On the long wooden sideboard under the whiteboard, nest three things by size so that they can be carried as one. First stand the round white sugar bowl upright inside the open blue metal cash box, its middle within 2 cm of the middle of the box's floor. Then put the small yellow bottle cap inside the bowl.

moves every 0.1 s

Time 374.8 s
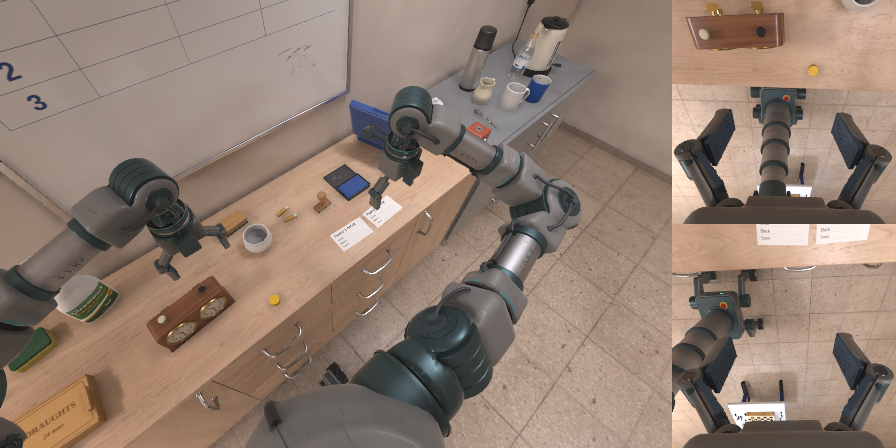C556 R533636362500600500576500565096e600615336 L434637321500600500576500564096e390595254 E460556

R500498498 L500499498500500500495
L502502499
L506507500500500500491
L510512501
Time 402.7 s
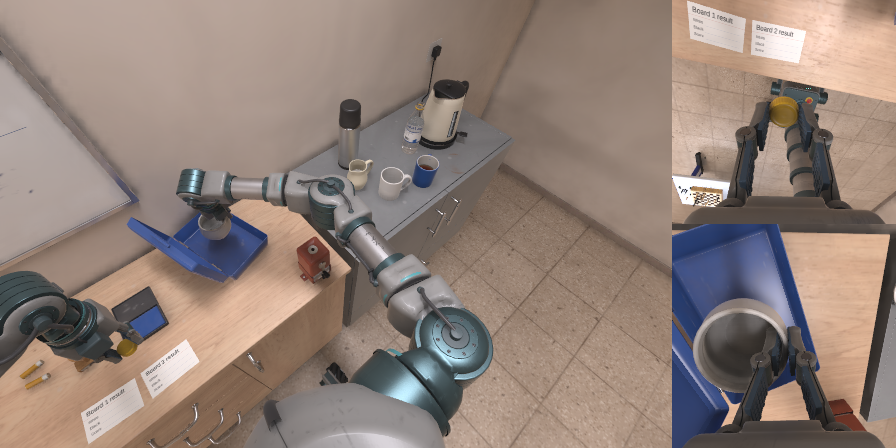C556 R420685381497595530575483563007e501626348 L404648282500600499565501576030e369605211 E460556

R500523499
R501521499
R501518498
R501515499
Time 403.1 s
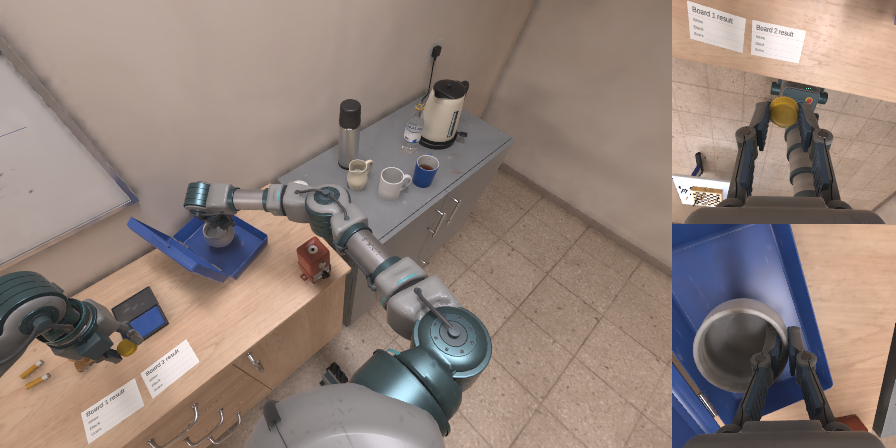C556 R419695381496595530575483563007e499631346 L404648282500600499565501576030e369605211 E460556

R501512499
R502508499
R502503499
hold
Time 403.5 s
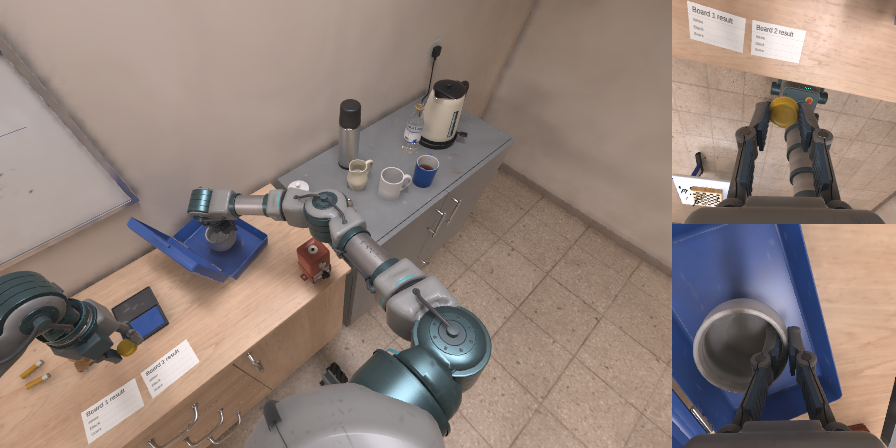C556 R419700381496595530575483564007e499634345 L404648282500600499565500576030e370605211 E460556

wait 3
R502498499
R503498499
hold
hold
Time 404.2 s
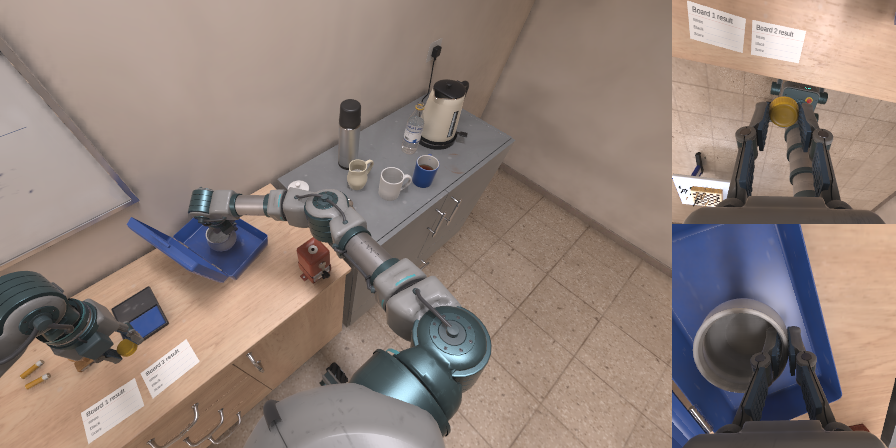C556 R420700381496595530575483564007e499634345 L404648282500600499565500576030e369605211 E460556

hold
R501498500
R501499500
R502500499
R502500499
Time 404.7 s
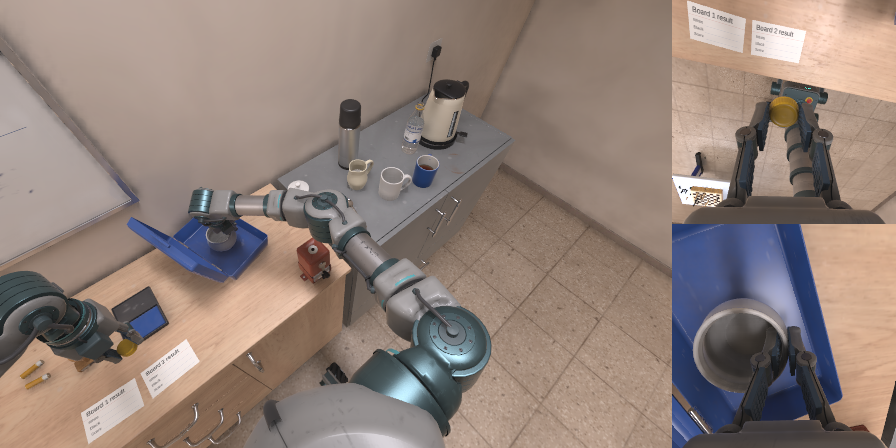C556 R420701381496595530575483564007e499634345 L404648282500600499565500576030e370605211 E460556

R502500500
hold
R502499500
R502500500500501500500
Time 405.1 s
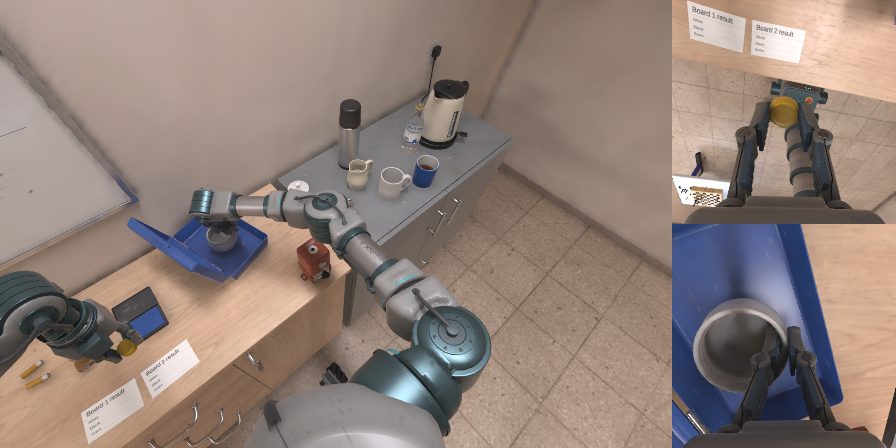C556 R420702381496595530575483564007e499634345 L404648282500600499565500576030e369605211 E460556

hold
R501500499
R501500499
R502500499
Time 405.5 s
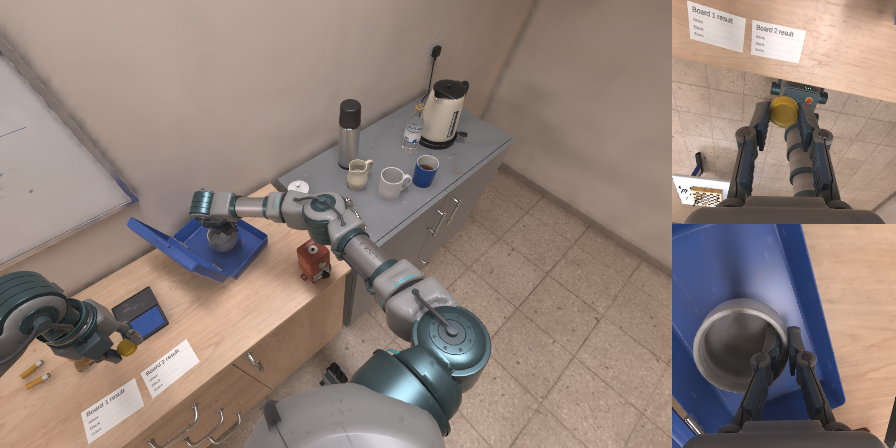C556 R420703381497595530576482563007e498635344 L404648282500600499565500576030e369605211 E460556

R502498499
hold
hold
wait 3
R502498500500500500516
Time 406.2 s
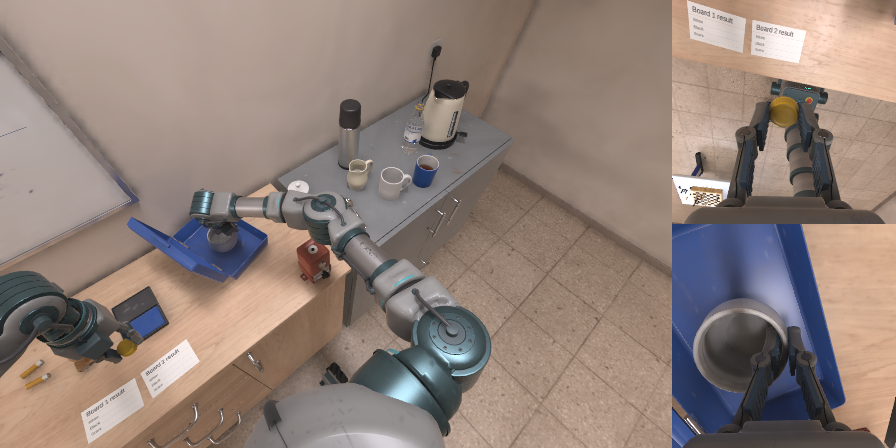C556 R420703381497595530576482563007e498635344 L404648282500600499565500576030e369605211 E460556

hold
hold
hold
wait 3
R502497499
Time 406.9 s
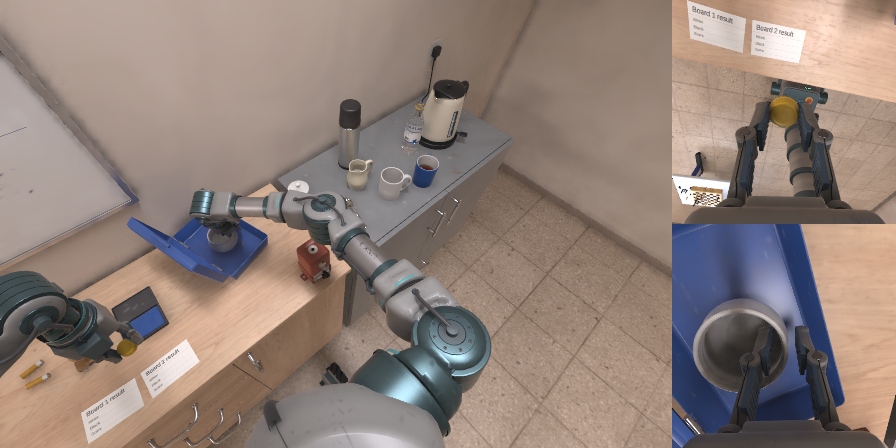C556 R420703381497595530576482563023e498635345 L404648282500600499565500576030e369605211 E460556

R502494498
R502490497501500501500
R502488496
R503485495
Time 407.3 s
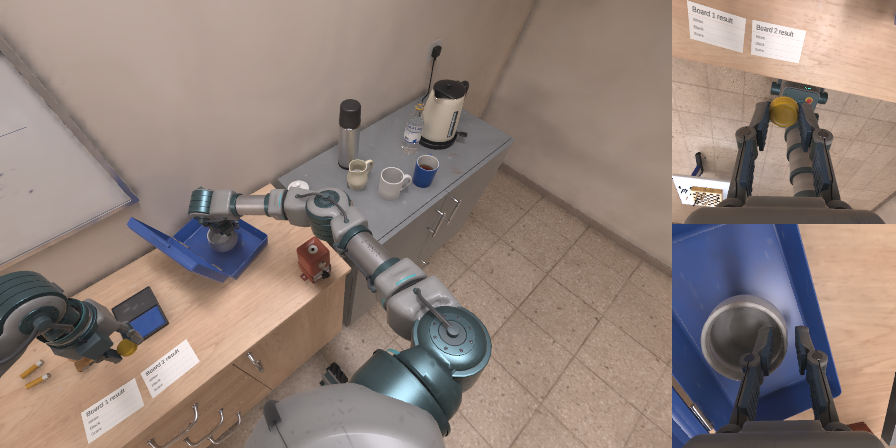C556 R420699380496595531576482563023e499633346 L404648282500600499565500576030e369605211 E460556

R502481494
R502479493499500500500
R503479493
R505478493499500500500
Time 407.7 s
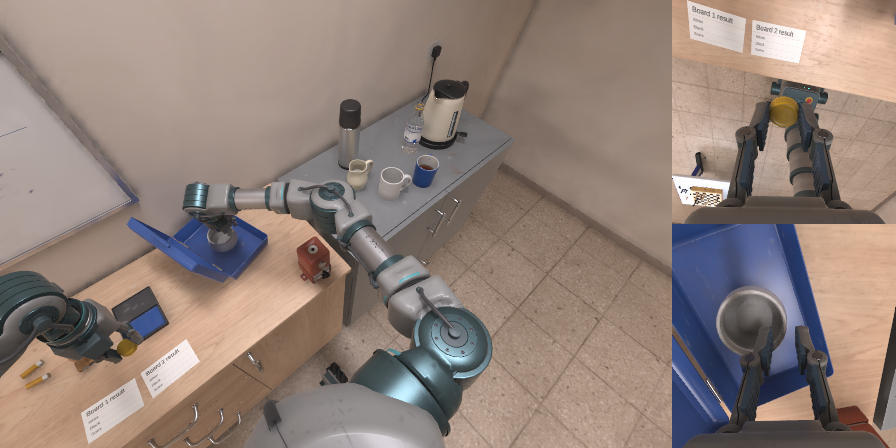C556 R420690377496595531576483563023e502629348 L404648282500600499565500576030e369605211 E460556

R506477493498500500500
R508476492498500500500
R511474492498500500500
R514473491498500500500
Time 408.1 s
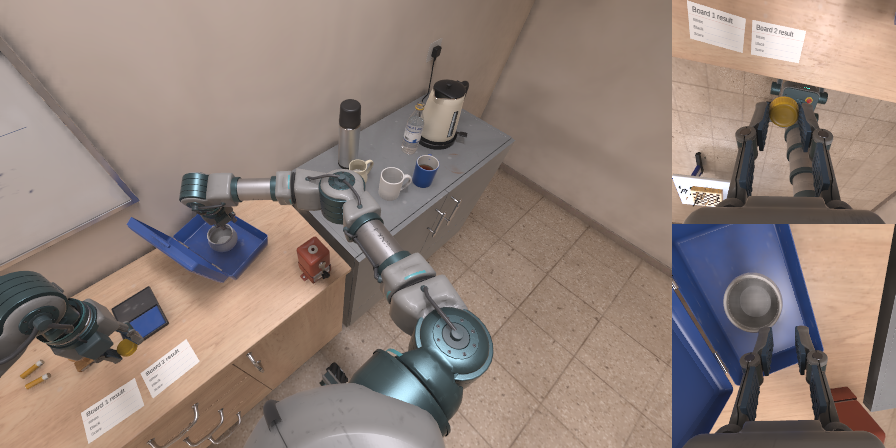C556 R424680374496596528576485563023e506624351 L404648282500600499565500576030e369605211 E460556

R517473490498500501500
R520472490498500501500
R523472490498500500500
R526473489497500500500
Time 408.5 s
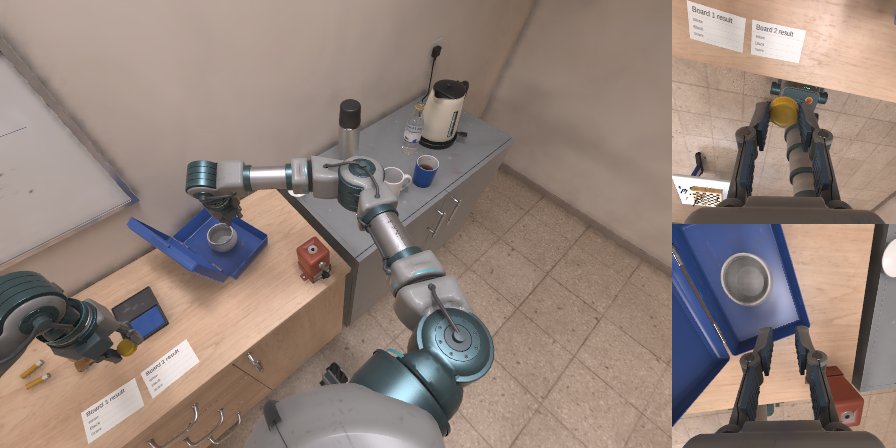C556 R433668369494596526576487564023e515619355 L404648282500600499565500576030e369605211 E460556

R529475489497501500500
R531475490497501500500
R532476490497500500500
R534477490497500500500
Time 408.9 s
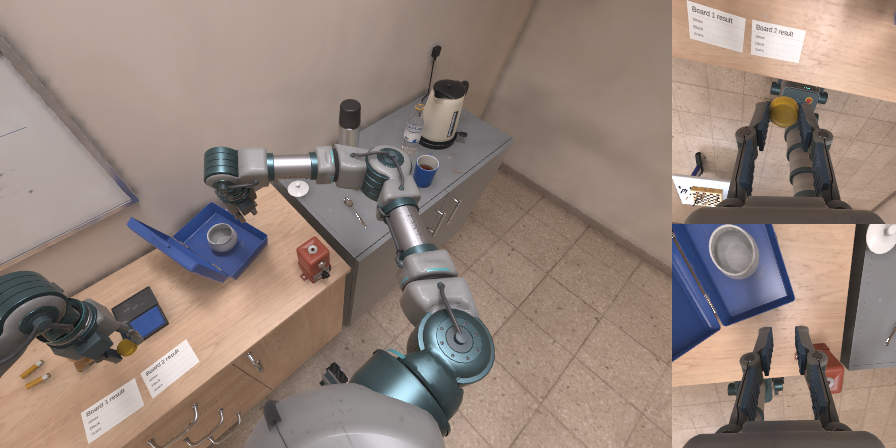C556 R444659365493597523576490564023e527615358 L404648282500600499565500576030e369605211 E460556

R535478491497500500500
R535480491497500500500
R536482492497501500500
R536482492497501500500
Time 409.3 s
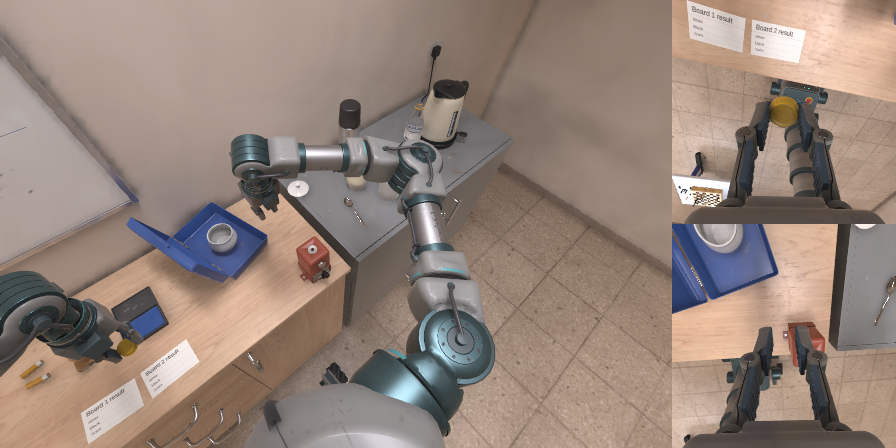C556 R459650362492598520576493564023e542612359 L404648282500600499565500576030e369605211 E460556

R536483492497500499500
R535484492497500500500
R535486493
R533487494498500500500
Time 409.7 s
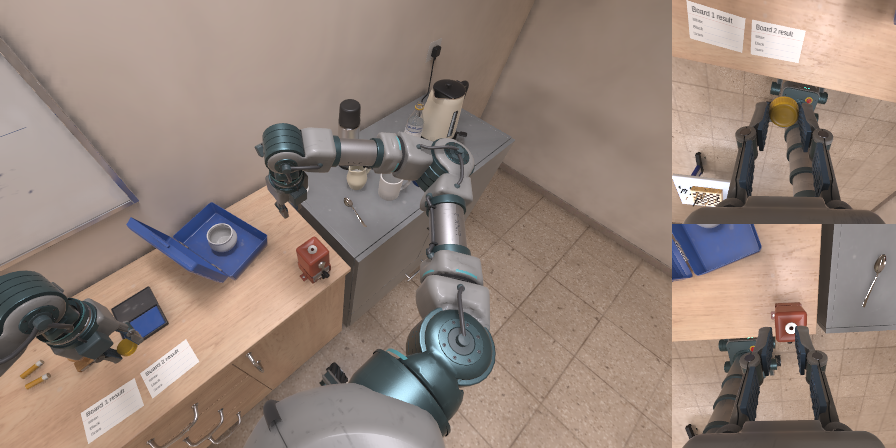C556 R476643358491598517577496564023e556611358 L404648282500600499565501576030e369605211 E460556

R532487494497500500500
R530488494
R528490494498500499500
R526491494498500500500
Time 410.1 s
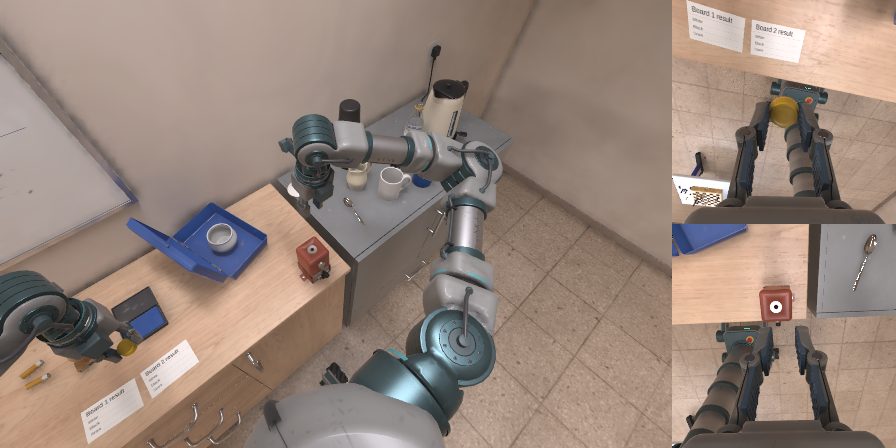C556 R489639356491599514576498564023e568610355 L403648282500600499565501576030e369605211 E460556

R525491495498500500500
R523492495498500500500
R520493496
R514494497499501499500
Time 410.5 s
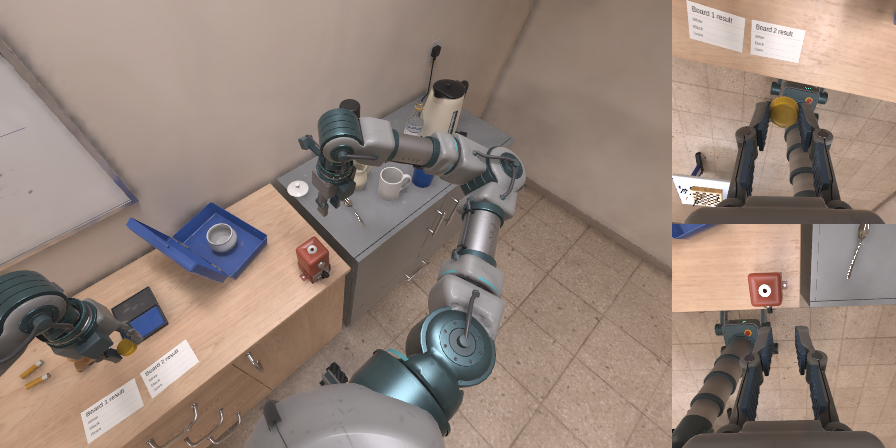C556 R498636355490599512577500564023e578610352 L403648282500600499565501576030e368605211 E460556

hold
hold
R499499498
hold
hold
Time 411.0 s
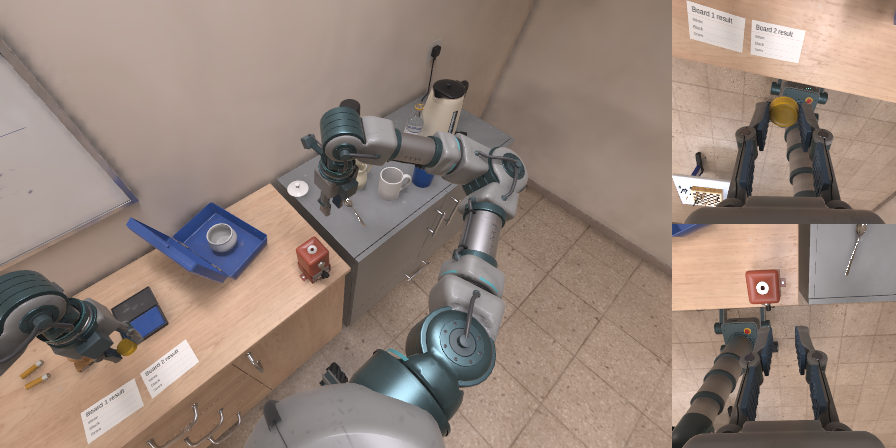C556 R499636354491599511577500564023e578610351 L403648282500600499565501576030e369605211 E460556

R499499497
R498499497
hold
hold
